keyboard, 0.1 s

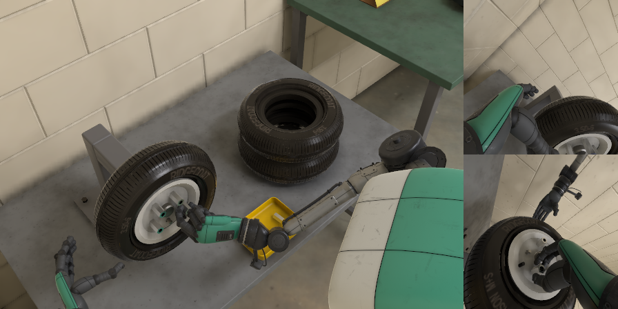R -140 953 696, -65 0 76, -74 -22 -64, 15, tips 15 31 125, 25 61 126, 5 60 125, -10 43 56, -22 42 51. L -328 933 576, 48 1 88, 88 -1 -48, 96, tips 15 21 118, 21 -115 119, 4 -115 120, -13 -116 117, -28 -113 96. Base. Camera 1208, -3 74 67, 100 4 0

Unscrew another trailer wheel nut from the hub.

R> k8 j9 z14 thumb 0 -4 0 index -1 3 0 middle 1 5 0 ring 0 -1 3 little -1 0 1
